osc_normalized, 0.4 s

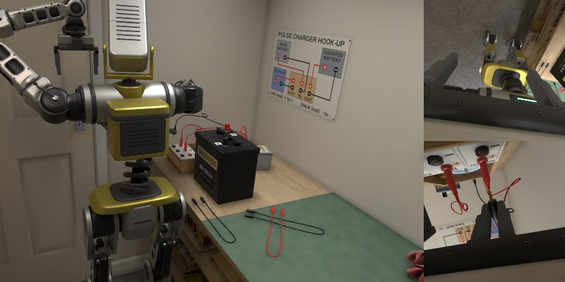R 473 -330 167, 15 -94 -31, 99 15 0, 11. L 231 131 517, 0 0 -100, 0 -100 0, 110. Base. Camera -1066 282 754, 82 -45 -35, -45 -89 7

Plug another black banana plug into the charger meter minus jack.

[0.008, 0.018, -0.210, -0.302, -0.034, -0.014, 1.00, 0.000, 0.000, 0.000, 0.000, 0.000, 0.000, -1.00, 0.000, 0.000, 0.000]
